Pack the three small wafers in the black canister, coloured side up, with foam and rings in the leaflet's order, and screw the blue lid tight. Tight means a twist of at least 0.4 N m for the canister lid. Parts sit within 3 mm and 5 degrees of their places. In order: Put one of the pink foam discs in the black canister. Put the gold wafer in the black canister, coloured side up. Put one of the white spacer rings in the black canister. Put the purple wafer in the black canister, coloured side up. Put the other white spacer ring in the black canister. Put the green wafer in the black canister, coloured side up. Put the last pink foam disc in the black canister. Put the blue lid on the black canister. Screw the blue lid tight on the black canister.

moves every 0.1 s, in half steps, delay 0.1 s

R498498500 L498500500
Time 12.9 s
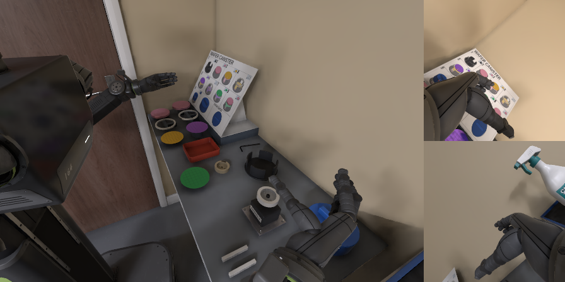C536 R537554299501484599599489497080t513490603i518589604m503589605r489590602l476588586e450596233 L456561440588488453454511412081t513510603i518411604m503411605r489410602l476412586e354600397

R498496500
R495488505505496505500
R493474512515490511500e513488493
R491458521526480520500e522478488
R489442530536472530500e533464482
R488428534546464544500e539452476
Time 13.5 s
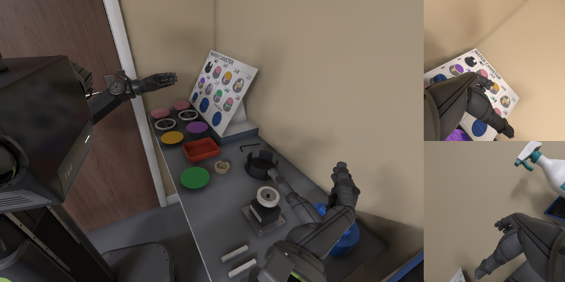C536 R536551301497478597600494501080t513490603i518589604m503589605r489590602l476588586e452595232 L456561440588488453454511412081t513510603i518411604m503411605r489410602l476412586e354600397

R490420533554460559500e544438469
R495418528557456574500e545426464
R505422519562454592500e541414459
R518434508564456608500e535402457
R535452491566460626500e525392453
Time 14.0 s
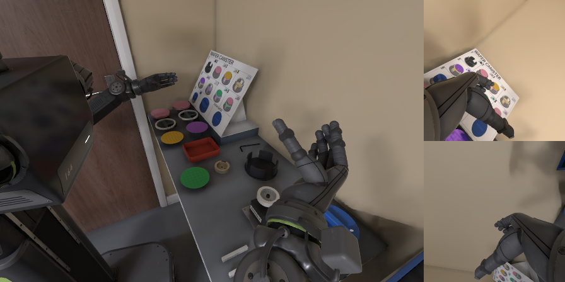C536 R535534306489441580590529533080t513490603i518589604m503589605r489590602l476588586e460582226 L456561440588488453454511412081t513510603i518411604m503411605r489410602l476412586e354600397

R551474471567470640500e510386448
R561498448572480651500e495382446
R567524420576494658500
R566552391584510665500
R555574363592524665500
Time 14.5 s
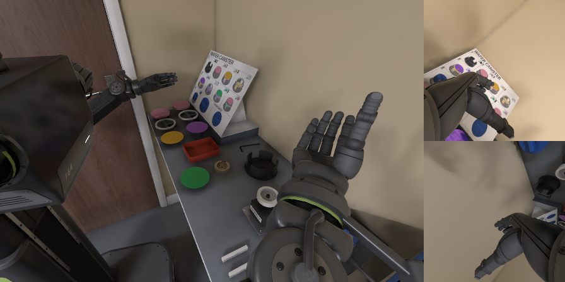C536 R547529299547424545530561573080t513490603i518589604m503589605r489590602l476588586e463560216 L456561440588488453454511412081t513510603i518411604m503411605r489410602l476412586e354600397

R535592341600538663500
R507604327608548657500
R477612329617558649500
R448612340620564637500e404456468 Le500500500
R429606361621566623500e405470474
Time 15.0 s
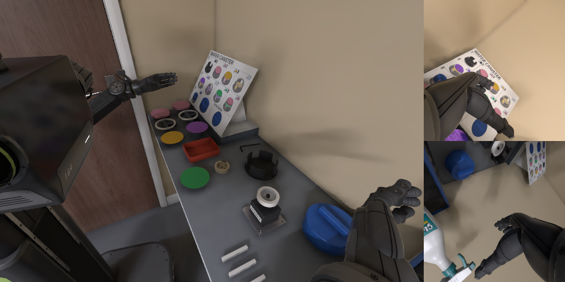C536 R556549266600503494506509599080t513490603i518589604m503589605r489590602l476588586e448543207 L456561440588488453454511412081t513510603i518411604m503411605r489410602l476412586e354600397

R418596384617566609500e410488479
R414586410612562596500e418502483
R416570434602556582500e425508489
R426554456588546567500e436510493
R438542474573538552500e450510496
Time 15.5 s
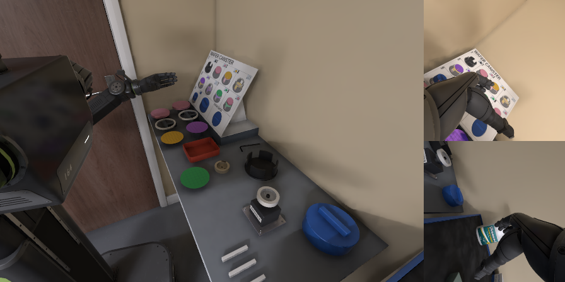C536 R539571243561579493560459568080t513490603i518589604m503590605r489590602l476588586e430539203 L456561440588488453454511412081t513510603i518411604m503411605r489410602l476412586e354600397

R455528484555528538500e464510496
R471518493535518524500e477508497
R485508498520508514500
hold
hold
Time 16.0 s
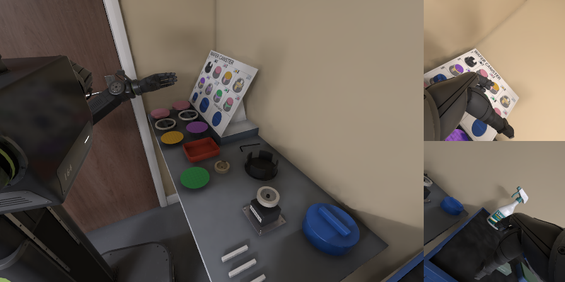C536 R529578239539590517582457538080t513490603i518589604m503590605r489590602l476588586e423541202 L456561440588488453454511412081t513510603i518411604m503411605r489410602l476412586e354600397

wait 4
R499498502
hold
hold
hold
B500499503
B500496513
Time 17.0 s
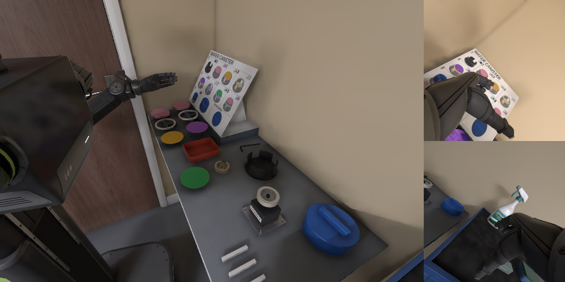C536 R529578240538591518583458537080t513490603i518589604m503590605r489590602l476588586e423541202 L456561440588488453454511412081t513510603i518411604m503411605r489410602l476412586e354600397

B499491527
R500500500 B499486542
B499482554
B499479563
B499477570
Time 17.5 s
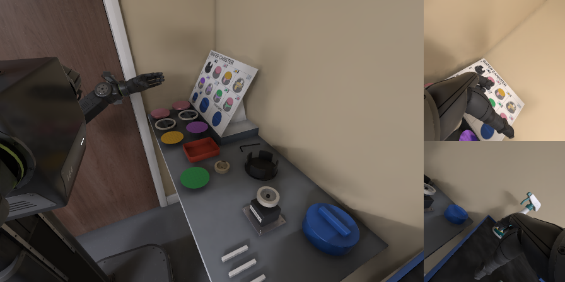C536 R541578253536591523577458548080t513490603i518589604m503590605r489590602l476588586e438541201 L441561441593488466467511406081t513510603i518411604m503411605r489410602l476412586e347600387

B500475575
B500475576
B499476574
B499477569
B499480561
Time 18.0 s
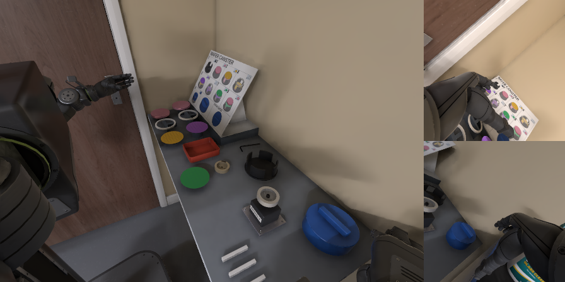C536 R559578282528591532561458567080t513490603i518589604m503590605r489590602l476588586e473541204 L412561436599489492493511401081t513510603i518411604m503411605r489410602l476412586e336600359

B499483550
L499500502 B499488538
B500492524
hold
hold
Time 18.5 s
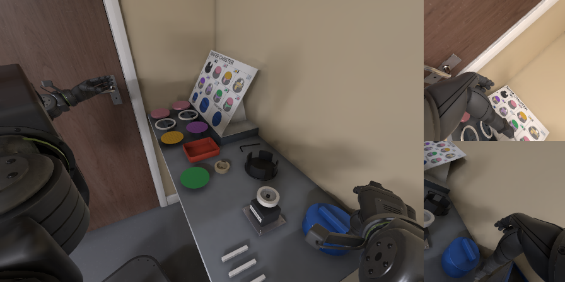C536 R565578299523591535550458575080t513490603i518589604m503590605r489590602l476588586e494541211 L398561431599488507508511401081t513510603i518411604m503411605r489410602l476412586e333600341

hold
hold
hold
hold
hold
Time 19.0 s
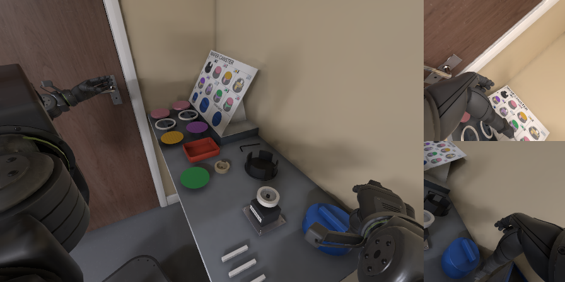C536 R565578299523591535551458575080t513490603i518589604m503590605r489590602l476588586e494541211 L398561431599488506508511401081t513510603i518411604m503411605r489410602l476412586e333600341

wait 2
L504498501502502500500
L520494497504508501500
L542486494509516502500
L566478490514526505500e508516560
L586468483522534507500e516520583
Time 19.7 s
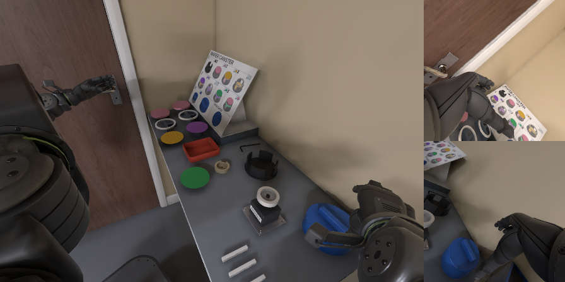C536 R565578299523591535551458575080t513490603i518589604m503590605r489590602l476588586e494541211 L401560430599489503504513401081t513510603i518411604m503411605r489410602l476412586e333600343

L606462472531540511500e525522601
L621458458541546515500e533518618
L634456440554550518500e542514630
L640458423567552521500e554506637
L642462406583552521500e566498642
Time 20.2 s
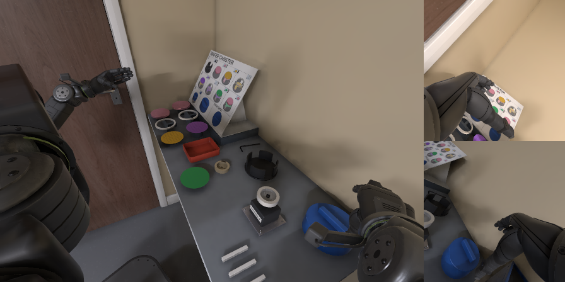C536 R565578299523591535551458575080t513490603i518589604m503590605r489590602l476588586e494541211 L422553423596499474475534409081t513510603i518411604m503410605r489410602l476412586e338604363

L638468390597552519500e574486644
L631478377613554518500e581472647
L617490372625554515500
L601506372637554512500
L582524381645552510500e574418634
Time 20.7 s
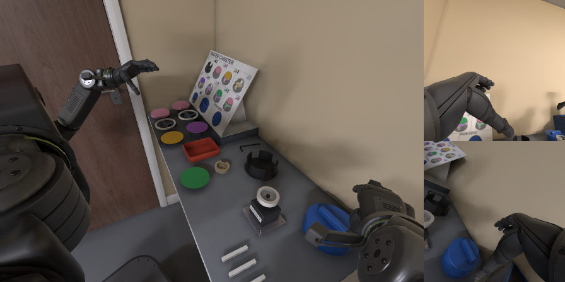C536 R565578299523591535551458575080t513490603i518589604m503590605r489590602l476588586e494541211 L450549400579539453443574464081t513510603i518411604m503410605r489410602l476412586e353601392

L562542398650552507500e565400624
L543558424654554506500e552384613
L526568455654556506500e541374599
L509574487652556508500e529368584
L497574519648556509500e514370567
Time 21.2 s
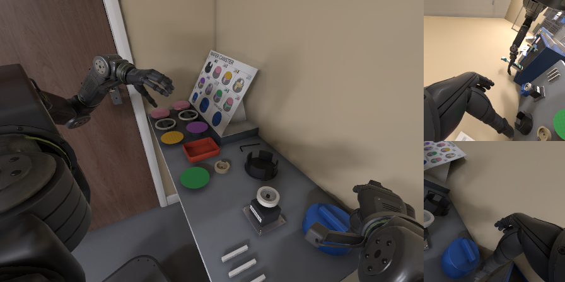C536 R565578299523591535551458575080t513490603i518589604m503590605r489590602l476588586e494541211 L463559382564576490444555562081t513510603i518411604m503410605r489410602l476412586e366582417

L484570545641558511500e500370551
L475562566631558515500e489374538
L464554581622556520500e481384523
L456542591611554524500e474396512
L449532595599550527500e464410505
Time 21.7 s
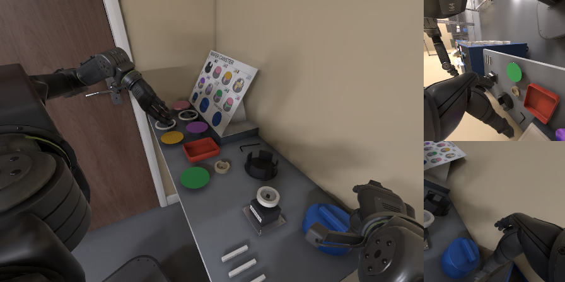C536 R565578299523591535551458575080t513490603i518589604m503590605r489590602l476588586e494541211 L461572392565565538478468592081t513510603i518411604m503410605r489410602l476412586e367557427

L445524594588546530500e465418498
L444518590576542531500e464434494
L444512582563538532500
L445508571553532530500
Re504498501 L449506560544528528500e468462487
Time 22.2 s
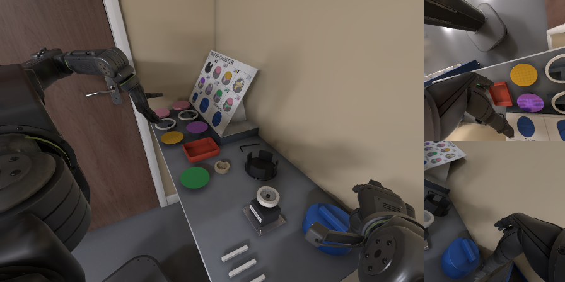C536 R565578299523591535551458575080t513490603i518589604m503590605r489590602l476588586e494541211 L452577411570550552515419557081t513510603i518411604m503410605r489410602l476412586e359541427

L457504550535522524500e470460489
L464502538526518520500e475466490
L472502528518512516500e484486494
L480500517513508509500e490494494
L488500509
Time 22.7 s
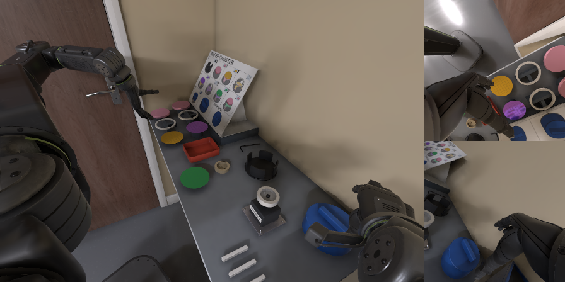C536 R565578299523591535551458575080t513490603i518589604m503590605r489590602l476588586e494542211 L443578421570548552536413532081t513510603i518411604m503410605r489410602l476412586e353536425

L493500504
L496500501500500502500
hold
hold
hold
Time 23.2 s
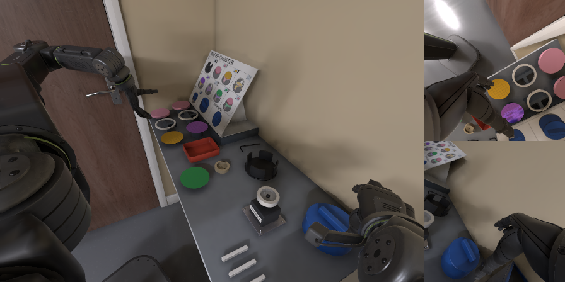C536 R565578299523591535551458575080t513490603i518589604m503590605r489590602l476588586e494541211 L442578423570548552539413529081t513510603i518411604m503410605r489410602l476412586e352535424

hold
hold
L496498499
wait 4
Lm500502500
Li498500500m500517498r500511501l500503502
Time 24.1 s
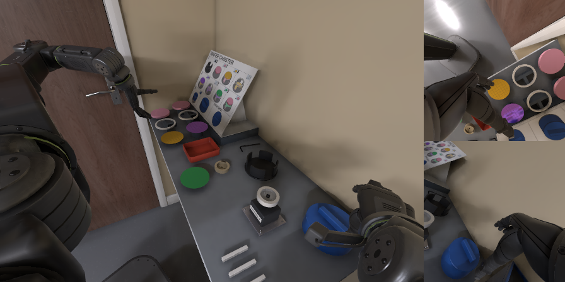C536 R565578299523591535551458575080t513490603i518589604m503590605r489590602l476588586e494541211 L442578423570549552539413529081t513510603i518411604m503410605r489410602l476412586e352535424

Li496500500m500540486r500539494l501520506
Li496500500m501547466r501551474l505547495
Li497500500m502532462r502539459l506550470
Lm501512473r502517462l504531461
Lr500504479l501507471
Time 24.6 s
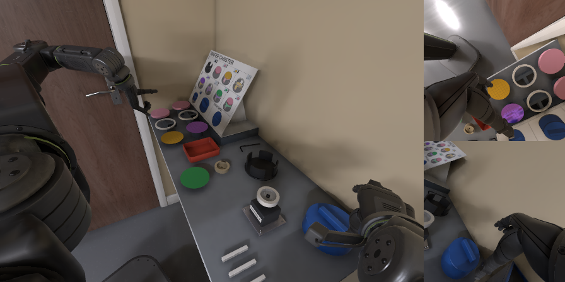C536 R565578299523591535551458575080t513490603i518589604m503590605r489590602l476588586e494541211 L442578423570549552539413529061t513510603i513411604m505462569r491465569l482466570e352535424

Lr500501492
Lt500499500i500501500l500499496
L495502505t500494501i500506501
L491506513500498500500t500489501i500511501
L483516533500496500500t500485501i500515501
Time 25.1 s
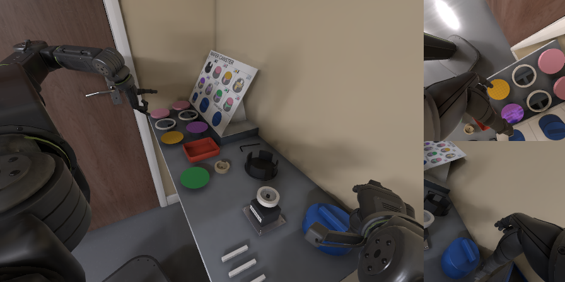C536 R565578299523591535551458575080t513490603i518589604m503590605r489590602l476588586e494541211 L442578423570549552539413529055t513507604i513416605m505463563r491467556l482467550e351535424

L474526554500492500500t500487500i500514500
L463536577500490500500t500488500i500513500
L453544596500486500500t500487500i500512500
L448550607500486500500t500488500i500512500
L445554612500484500500t500491500i500512500
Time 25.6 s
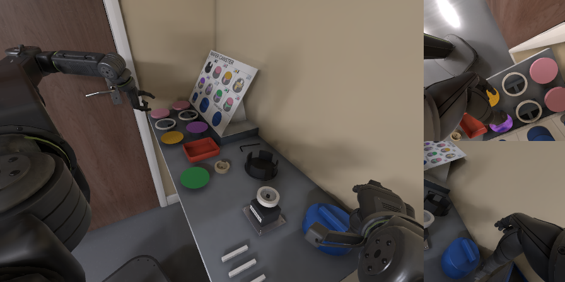C536 R565578299523591535551458575080t513490603i518589604m503590605r489590602l476588586e494541211 L436585437567549556537413532023t513486605i513437605m505463563r491467556l482467550e345539421

L446554614502484500500t500491500i500505500
L446556614502484500500t500497500i500504500
L449560609502484500500t500496500
L454566598502486500500t500497499i500505499m500500499
L464568573500488500500t499500500i500501500
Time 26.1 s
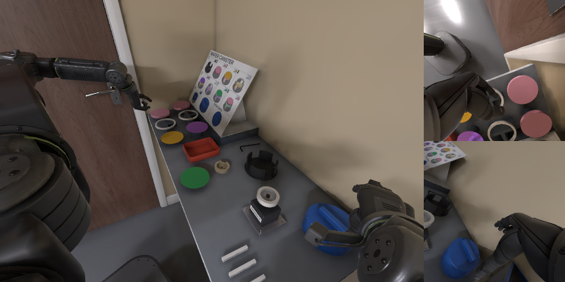C536 R565578299523591535551458575080t513490603i518589604m503590605r489590602l476588586e494541211 L425597460560549563533413535009t513477605i513446605m505463563r491467556l482467550e340542418

L476562545t500497499i500502499
L487550522t500491498i501508498m500500499r500499498l501500498
L494536508t500501500i500499500m500500501r501500500l501500500
Lt500497499i500502499m501500500r500500499l500500499
L498508500t500503501i499495501m500500501r500500501l500500501
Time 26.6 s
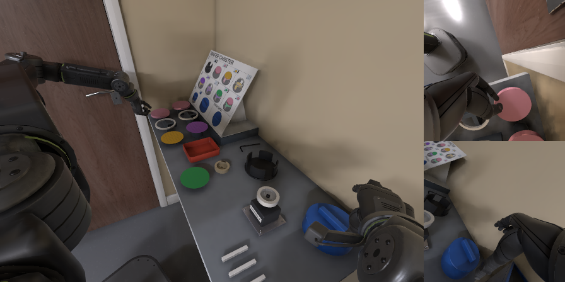C536 R565578299523591535551458575080t513490603i518589604m503590605r489590602l476588586e494541211 L422608468558549566532413537003t513472604i514451604m505463562r492466555l482467550e341543419

hold
hold
L500500498
hold
L500504498t500505500i500495500
L496514501t500506500i500494500
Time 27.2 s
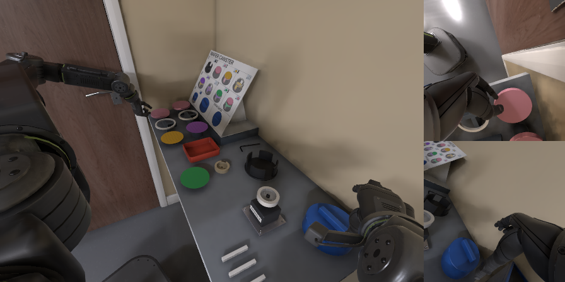C536 R565578299523591535551458575080t513490603i518589604m503590605r489590602l476588586e494541211 L422608468558549566532413537006t513474604i513448605m505463563r492466556l482467550e342544419

L494528501502502500500
L491540498t500502500
L493544496e508500508
L495538497500500500500e512498507
L503528505e519500510
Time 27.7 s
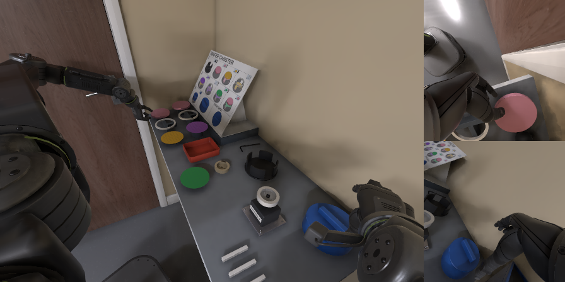C536 R565578299523591535551458575080t513490603i518589604m503590605r489590602l476588586e494541211 L421615468558548565532412536014t513480604i513442605m505463563r492466556l482467550e342544420

L514518517
L523512525
L523504525
L517502520t500498500i499502500
Lt500496500i500502500m500500499r500500499l500500499
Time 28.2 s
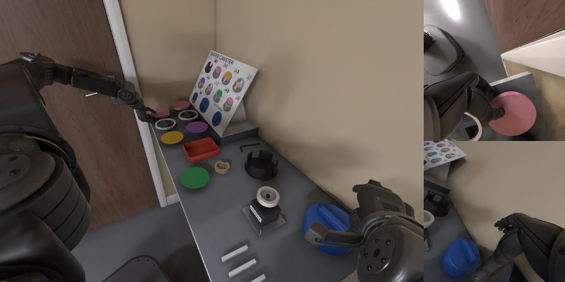C536 R565578299523591535551458575080t513490603i518589604m503590605r489590602l476588586e494541211 L424618472558548566532412536014t513479604i513442605m505463563r492466556l482467550e348545423

L503498503t500499500i500499500m501500500r500500499l500500499
L498496500t500496500i500504500m501500500r501500500l501500500
Lt500496500i500503500m500500501r500500501
L498496500i500504500m499500500
Lt500496500i500504500
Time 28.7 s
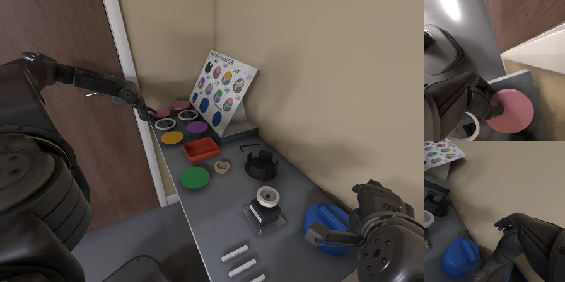C536 R565578299523591535551458575080t513490603i518589604m503590605r489590602l476588586e494541211 L425618473558548566532412536007t513474604i513446605m506463563r492466556l483467550e349545423

Lt500496500
Lt500496500i500504500
Lt500499499i500502499
Lt500495498i501506498m500500499r500500498l500500499
L498492499t501490496i502510496m500500497l500500498
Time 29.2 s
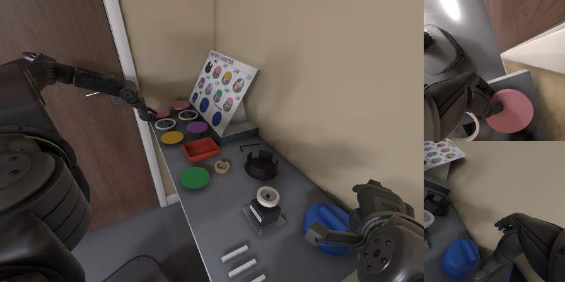C536 R565578299523591535551458575080t513490603i518589604m503590605r489590602l476588586e494541211 L425618473558548566532412536004t513472604i513449605m505463562r492466556l483467550e349545423

L498480499t501490497i501508498r500500497
L498456499500502500500m500500497l500500498
L500432498500504500500t501492498m500500497r500500498l501500498
L500406498498508500500r500500498
L501388498499510502500t501493498m500500497r500500498l500500498
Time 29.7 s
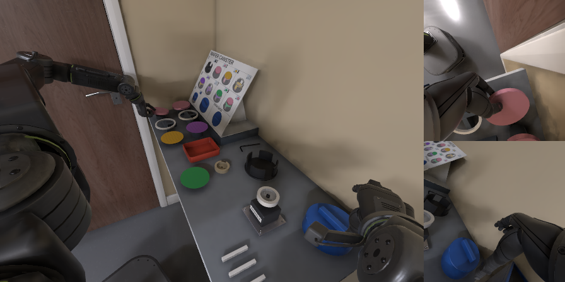C536 R565578299523591535551458575080t513490603i518589604m503590605r489590602l476588586e494541211 L425611473559548565533412536000t513470604i513451605m505463558r492467552l483467547e347544422

L509390487499512502500i501507498r500500498l500500498
L522406474499514502500
L543436448499514502500t500493498m500500498r500500498l500500498
L562462427499514502500
L578482407499514502500e542486521
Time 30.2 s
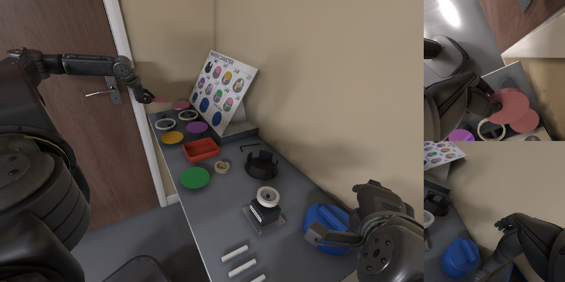C536 R565578299523591535551458575080t513490603i518589604m503590605r489590602l476588586e494541211 L429592468563550559537414534000t513469604i513452605m505463555r492467549l482467544e344540421

L586492397499514502500t501493498m500499498r500499499l500499499e558482525
L591496391499514502500
L592498389499514502500
L592498387499516502500
L592500387498516500500t501492498r499499499l500499499
